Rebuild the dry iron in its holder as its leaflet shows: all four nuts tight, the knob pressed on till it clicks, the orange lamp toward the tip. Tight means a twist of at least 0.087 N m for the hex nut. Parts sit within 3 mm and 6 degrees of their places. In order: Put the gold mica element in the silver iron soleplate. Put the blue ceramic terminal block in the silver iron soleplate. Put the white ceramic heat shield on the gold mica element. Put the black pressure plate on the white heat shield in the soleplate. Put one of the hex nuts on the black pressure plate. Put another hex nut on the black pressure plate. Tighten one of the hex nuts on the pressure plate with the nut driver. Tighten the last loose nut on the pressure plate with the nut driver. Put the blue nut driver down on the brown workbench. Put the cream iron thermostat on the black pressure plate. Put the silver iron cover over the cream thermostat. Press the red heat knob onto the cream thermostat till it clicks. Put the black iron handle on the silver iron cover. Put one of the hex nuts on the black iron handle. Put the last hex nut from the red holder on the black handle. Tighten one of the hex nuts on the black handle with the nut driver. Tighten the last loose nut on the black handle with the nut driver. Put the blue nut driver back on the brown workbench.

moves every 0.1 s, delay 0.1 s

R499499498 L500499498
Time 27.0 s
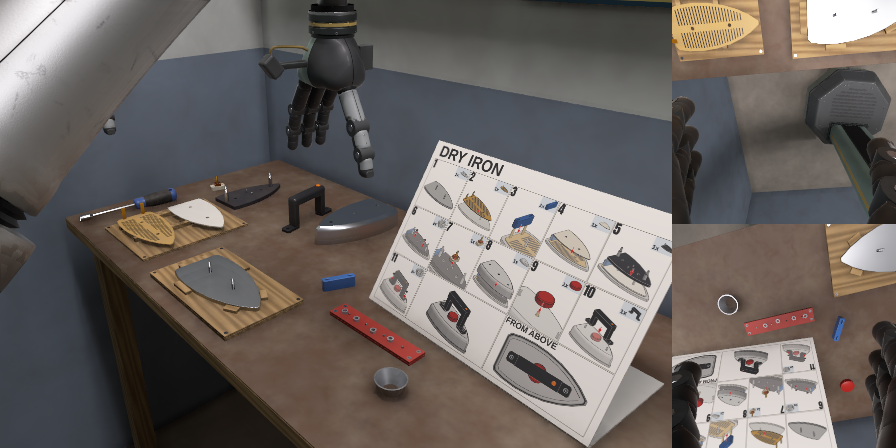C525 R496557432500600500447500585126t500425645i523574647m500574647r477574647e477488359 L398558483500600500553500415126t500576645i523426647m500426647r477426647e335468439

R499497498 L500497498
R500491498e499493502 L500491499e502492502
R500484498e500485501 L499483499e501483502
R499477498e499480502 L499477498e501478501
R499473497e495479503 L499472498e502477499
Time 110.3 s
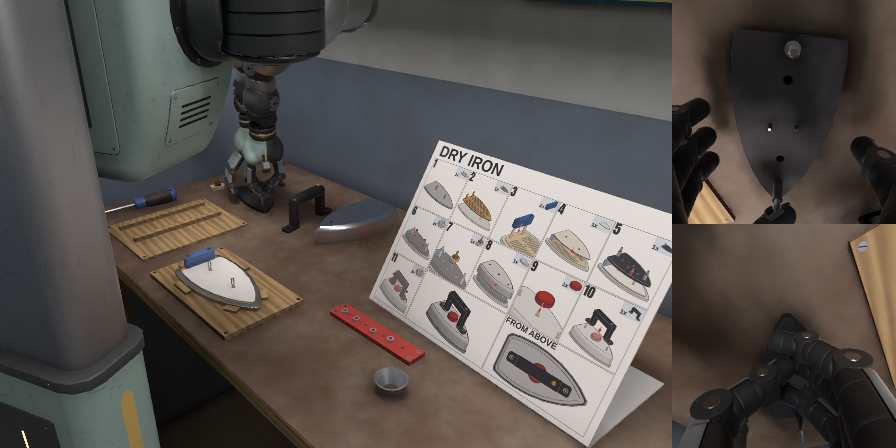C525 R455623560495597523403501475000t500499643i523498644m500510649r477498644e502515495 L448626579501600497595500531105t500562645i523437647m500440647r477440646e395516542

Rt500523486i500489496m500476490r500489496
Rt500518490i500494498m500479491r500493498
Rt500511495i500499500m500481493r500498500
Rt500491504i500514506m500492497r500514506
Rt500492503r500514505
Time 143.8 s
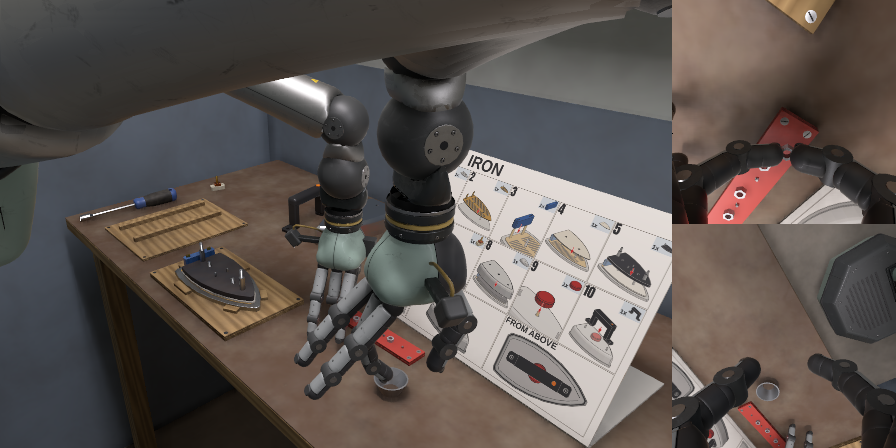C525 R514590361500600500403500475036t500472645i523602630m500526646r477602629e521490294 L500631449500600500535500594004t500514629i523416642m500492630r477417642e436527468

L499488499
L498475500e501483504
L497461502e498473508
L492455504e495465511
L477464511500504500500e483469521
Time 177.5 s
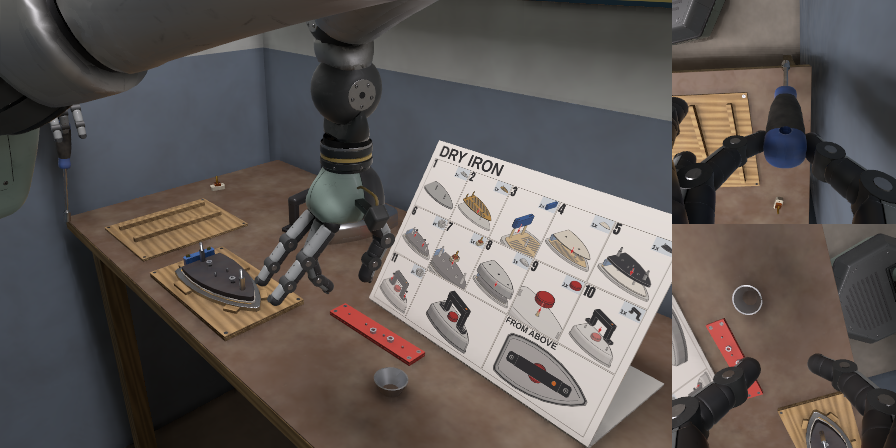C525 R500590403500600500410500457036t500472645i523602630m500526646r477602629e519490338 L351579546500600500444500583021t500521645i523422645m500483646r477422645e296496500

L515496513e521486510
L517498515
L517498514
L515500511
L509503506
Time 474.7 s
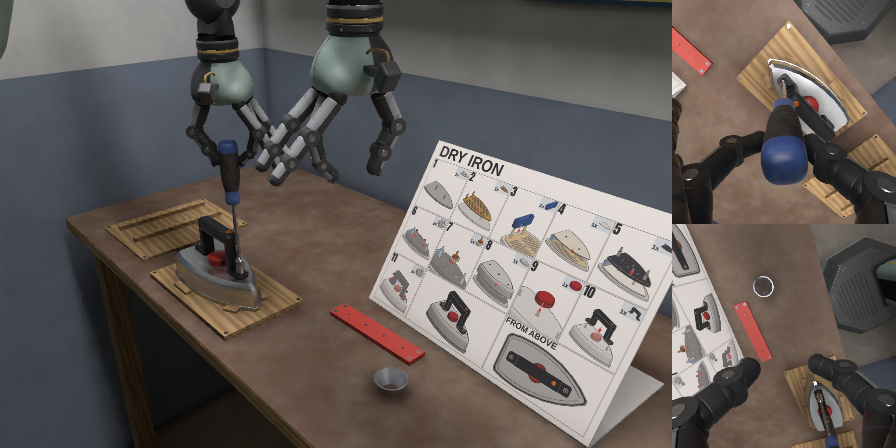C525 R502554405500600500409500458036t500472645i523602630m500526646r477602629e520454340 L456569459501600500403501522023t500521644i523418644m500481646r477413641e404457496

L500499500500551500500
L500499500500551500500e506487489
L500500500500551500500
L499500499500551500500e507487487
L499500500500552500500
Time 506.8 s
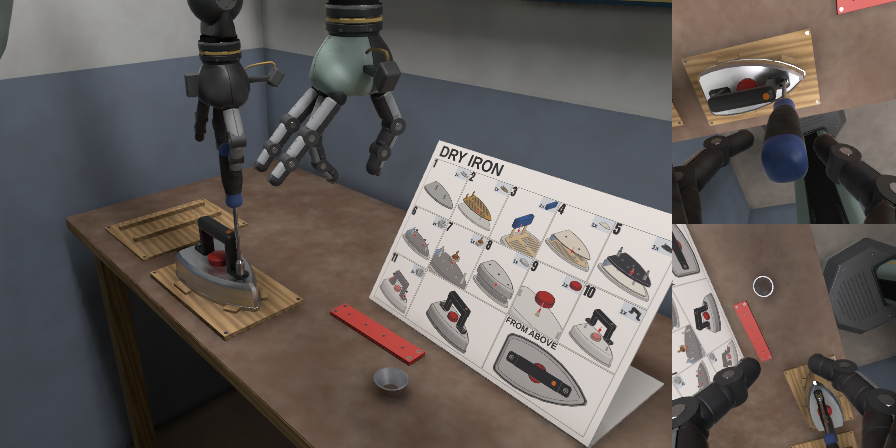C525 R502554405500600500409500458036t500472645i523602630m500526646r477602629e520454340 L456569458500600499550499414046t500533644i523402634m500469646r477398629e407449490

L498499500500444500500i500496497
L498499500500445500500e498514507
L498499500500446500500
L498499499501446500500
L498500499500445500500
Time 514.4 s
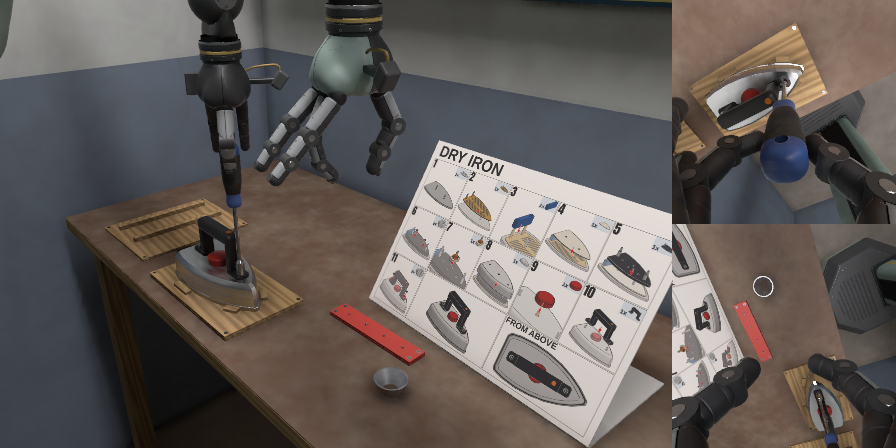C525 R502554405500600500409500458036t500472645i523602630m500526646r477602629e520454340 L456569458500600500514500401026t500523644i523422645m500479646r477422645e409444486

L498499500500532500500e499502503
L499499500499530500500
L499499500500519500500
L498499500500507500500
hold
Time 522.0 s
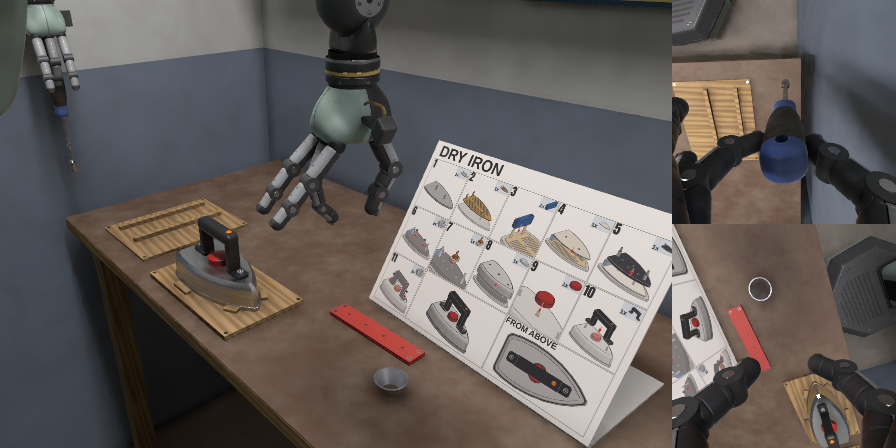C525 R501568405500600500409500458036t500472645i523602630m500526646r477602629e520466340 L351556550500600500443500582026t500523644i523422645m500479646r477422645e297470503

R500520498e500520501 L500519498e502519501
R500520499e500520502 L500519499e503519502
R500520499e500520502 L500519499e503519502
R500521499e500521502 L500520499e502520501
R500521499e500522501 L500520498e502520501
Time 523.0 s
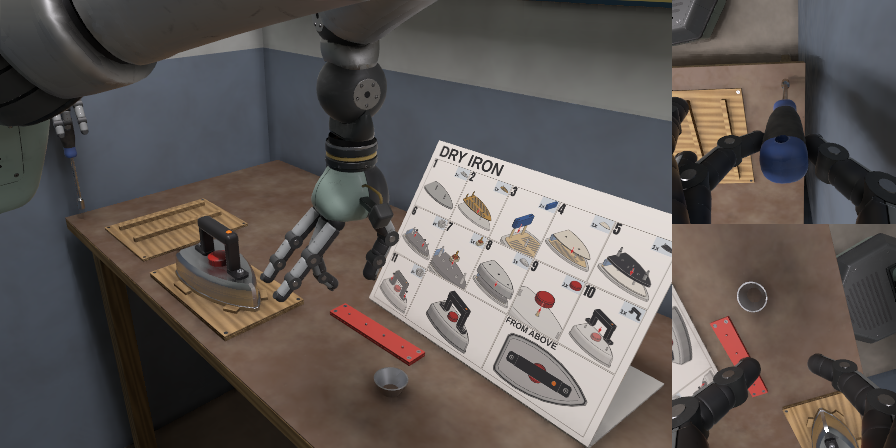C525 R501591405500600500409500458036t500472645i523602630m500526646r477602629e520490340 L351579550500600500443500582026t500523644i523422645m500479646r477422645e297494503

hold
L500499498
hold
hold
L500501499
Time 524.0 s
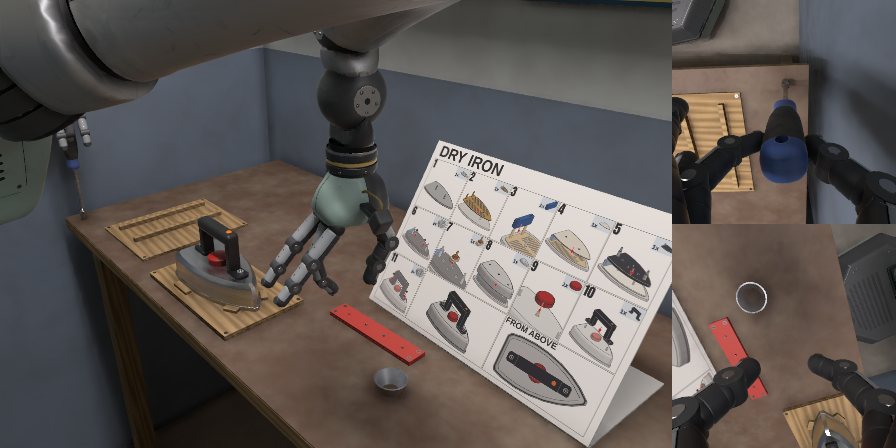C525 R501592405500600500409500458036t500472645i523602630m500526646r477602629e520492340 L351585549500600500443500582026t500523644i523422645m500479646r477422645e297498503

L499503498
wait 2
Lt500476489m500537481
Lt500481493i500501500m500529488r500501500
L499503499t500486496m500522492
L502502501t500489497m500518494
L506502504t500492498m500514496
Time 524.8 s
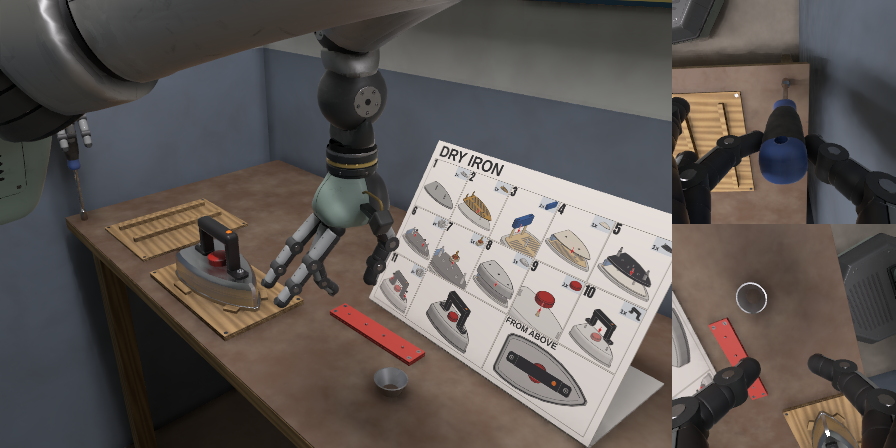C525 R501592405500600500409500458036t500472645i523602630m500526646r477602629e520492340 L352585549500600500443500582026t500523644i523423645m500479646r477423646e297499504

L513504509t500493498m500512497r500499500e516496510
L519505513t500494499m500510498
L524509517t500495499i500499500m500509498
L526512519m500508498
L528515521t500495499i500498499r500498499e536501517
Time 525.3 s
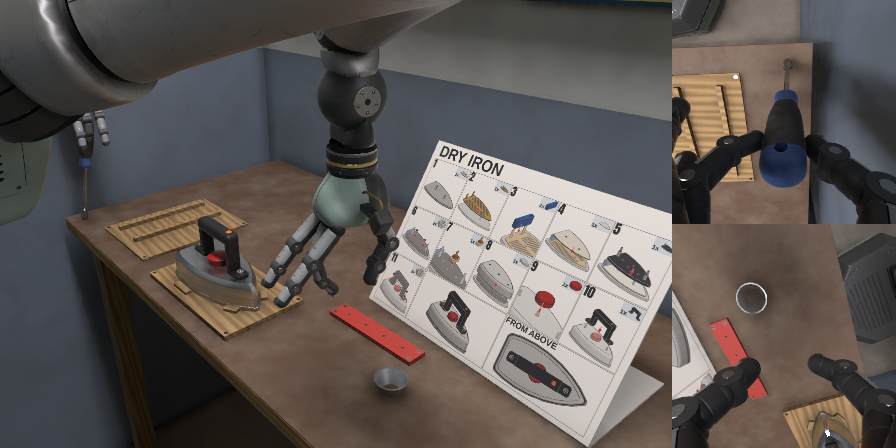C525 R501592405500600500409500458036t500472645i523602630m500526646r477602629e520492340 L360587555500600500443500582028t500524644i523423645m500478646r477422645e308496509

L529519522i500497499m500507499r500497498
L529523521t500496499i500496498r500496498
L530525521501501499500i500496498r500496498e542516515
L529527519i500497498m500507498r500496498e539520512
L527529517i500497498r500497498e540525510
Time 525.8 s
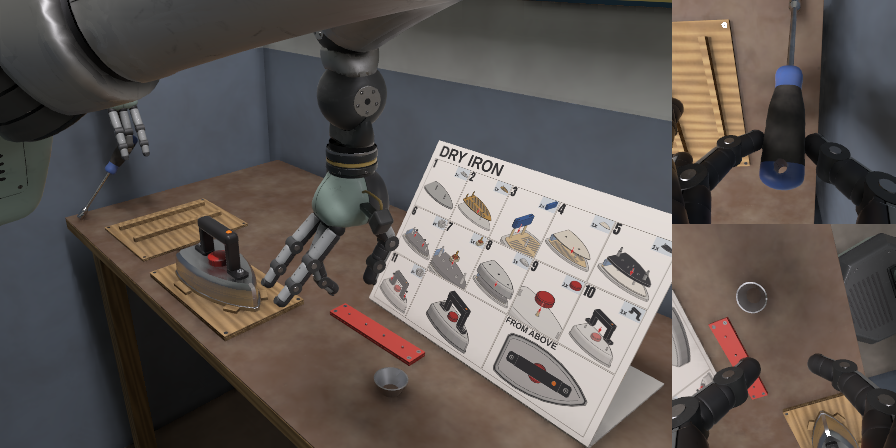C525 R501592405500600500409500458036t500472645i523602630m500526646r477602629e520492340 L377598567499600499444500583028t500524644i523419643m500478647r477419644e329499517

L524532515500500499500i500497499r500497498e538528508
L520535512499500498500
L515534509499500498500i500499499m500506498r500498499
L511531507498500498500
L507528505498500498500
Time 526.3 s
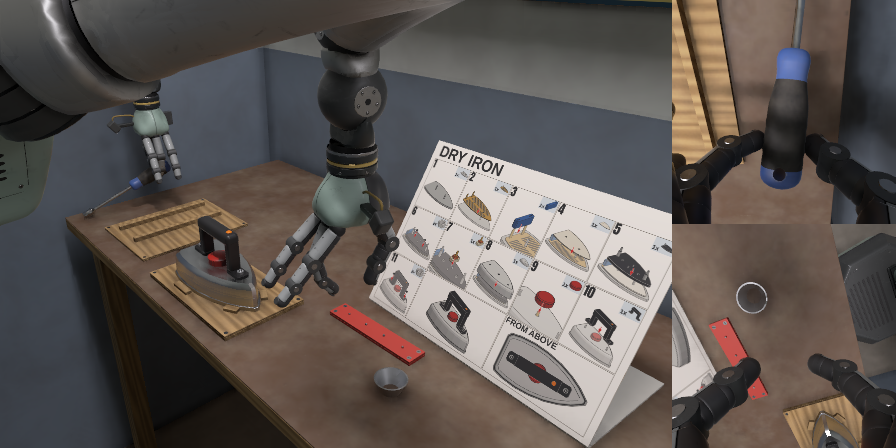C525 R501592405500600500409500458036t500472645i523602630m500526646r477602629e520492339 L389616575501600497444503583028t500524644i523415642m500478647r477415641e349513520

L505524503499500498500
L502520502499500498500
L500517501499500498500
L500512500499500499500
L500507499
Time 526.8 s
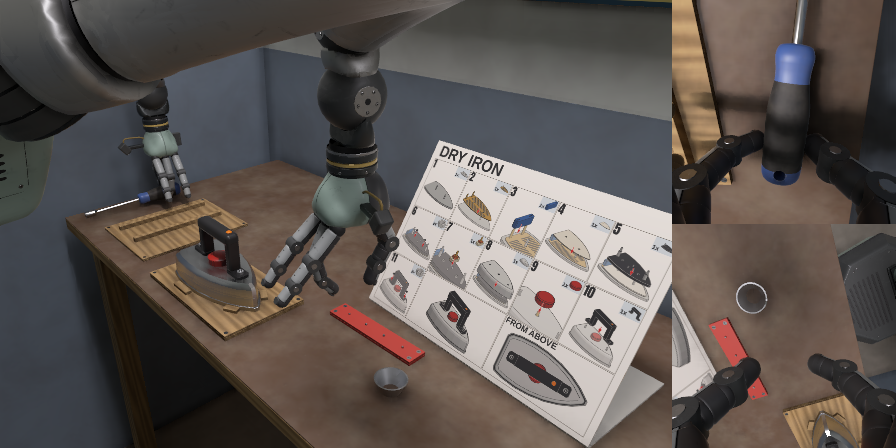C525 R501592405500600500409500458036t500472645i523602630m500526646r477602629e520492339 L392629577505600493444508583028t500524644i523415641m500478647r477414641e360525519

L500503499
hold
hold
hold
Lt500498500i500499500m500503500
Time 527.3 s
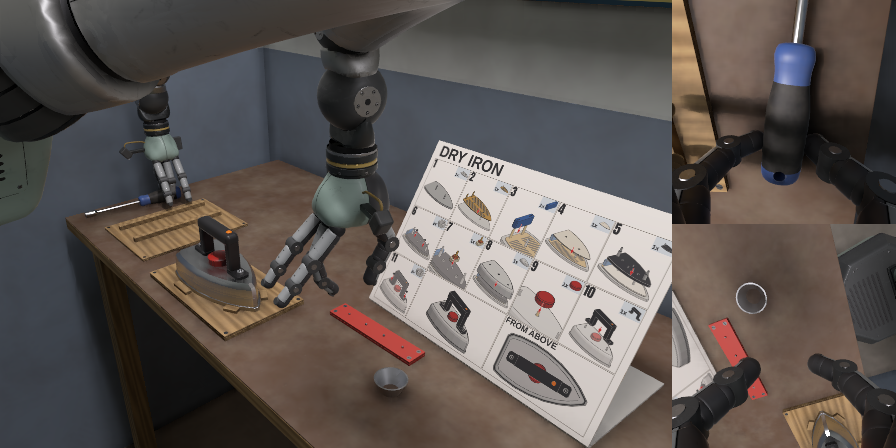C525 R501592405500600500409500458036t500472645i523602630m500526646r477602629e520492340 L392631578505600493444509582028t500524644i523415641m500478646r477414641e363527518

Lt500501500i500501500m500501500
Li500501500m500499500
Lt500501500
Lt500501500i500499500m500499500
Lt500502500m500499500
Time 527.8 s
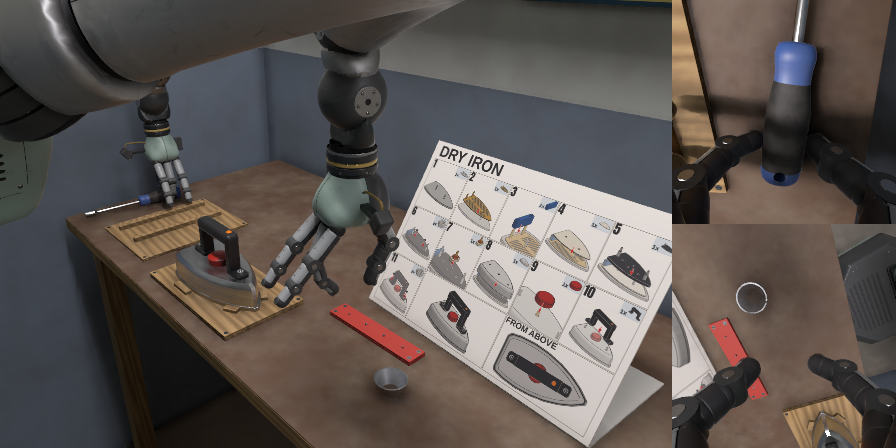C525 R501592405500600500409500458036t500472645i523602630m500526646r477602629e520492340 L392632578505600493444509582031t500525644i523416641m500477647r477414641e363527518

Lt500506500i500498499m500495500r500499499
Lt500509500i500491495m500491500r500491495
Li500487492r500488492
Li500487491r500489492
Li500492493
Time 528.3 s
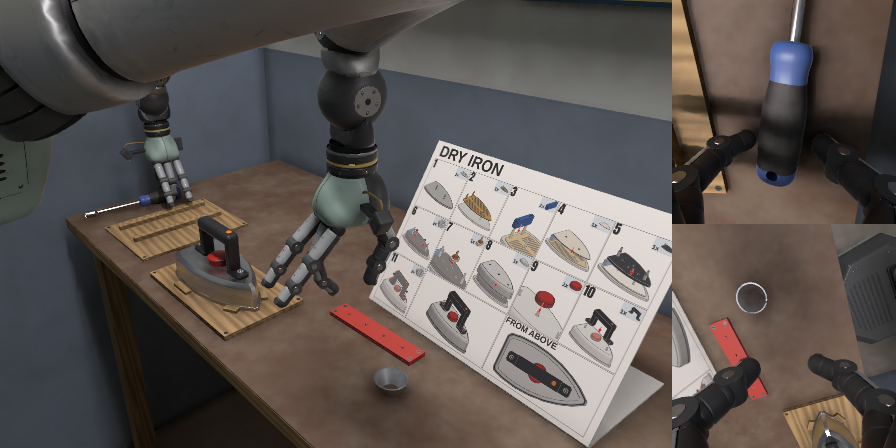C525 R501592405500600500409500458036t500472645i523602630m500526646r477602629e520492339 L392632578505600493444509582045t500532644i523407637m500470647r477406636e362527518

Li500495496m500499500r500496497
L499495498
L499487498
L498478498r500496496
L497469496501500500500r500496496
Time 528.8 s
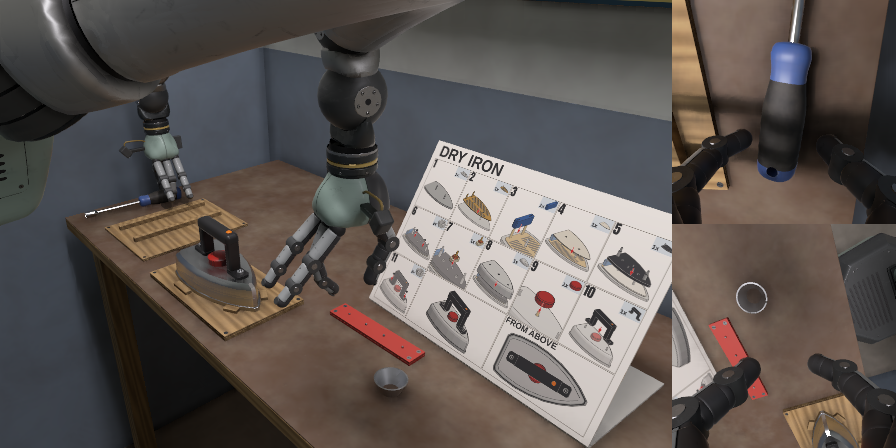C525 R501592405500600500409500458036t500472645i523602630m500526646r477602629e520492339 L392629578505600493444508582049t500534644i523398629m500468647r477402633e361525519

L492466494502500501500
L488469491504500503500i500500499r500498498
L488475490504500504500
L492481491503500502500i500499499
L496489494502500501500r500498498
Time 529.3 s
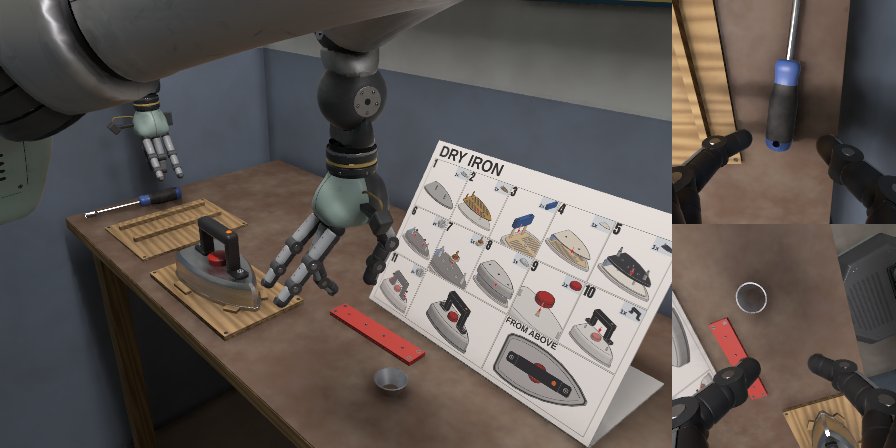C525 R501592405500600500409500458036t500472645i523602630m500526646r477602629e520492339 L388614575501600498444502583049t500534644i523400631m500467647r477403634e346512520

L498495497i500497498
Li500497497
Li500498498
Lr500495496
hold
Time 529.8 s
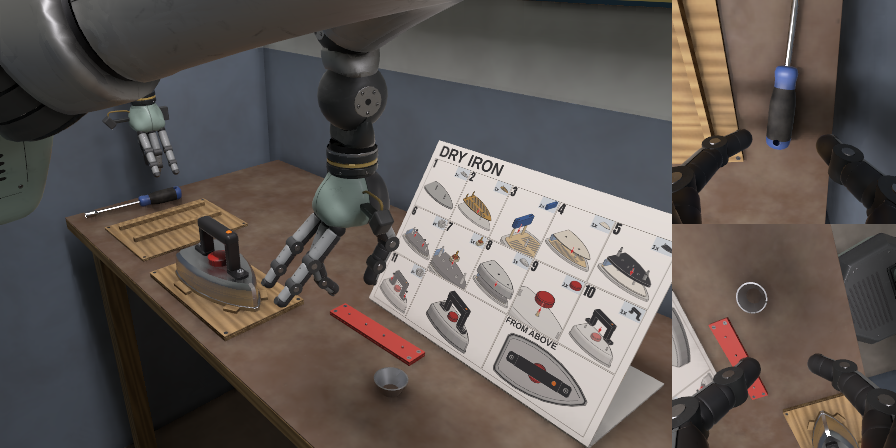C525 R501592405500600500409500458036t500472645i523602630m500526646r477602629e520492340 L387611574500600500444500583049t500534644i523398630m500467647r477405636e343510520

Lr500495496
L500500498r500496496
Lr500497497
Lr500497497
hold
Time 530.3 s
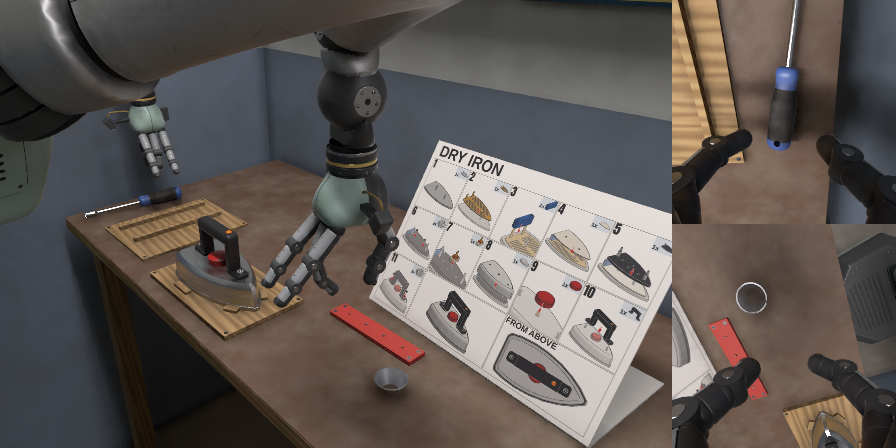C525 R501592405500600500409500458036t500472645i523602630m500526646r477602629e520492340 L387611574500600500444500583049t500534644i523398629m500467647r477401632e343510520

L499499498
hold
hold
Lr500496496
hold
hold
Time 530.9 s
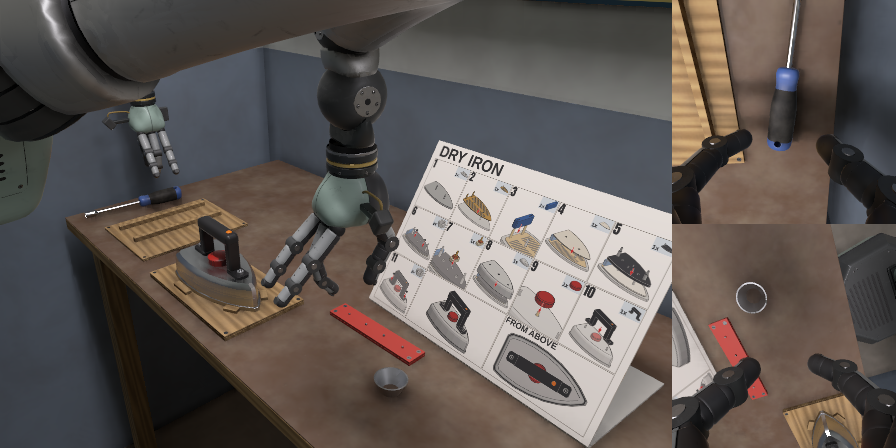C525 R501592405500600500409500458036t500472645i523602630m500526646r477602629e520492340 L387611573500600500444500583049t500534644i523398629m500467647r477401632e343510520

hold
hold
hold
hold
hold
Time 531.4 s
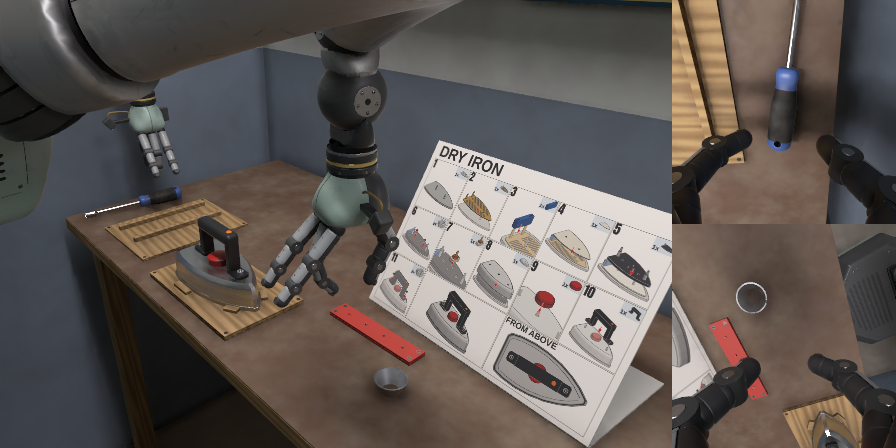C525 R501592405500600500409500458036t500472645i523602630m500526646r477602629e520492340 L387611573500600500444500583049t500534644i523398629m500467647r477401632e343510520

done
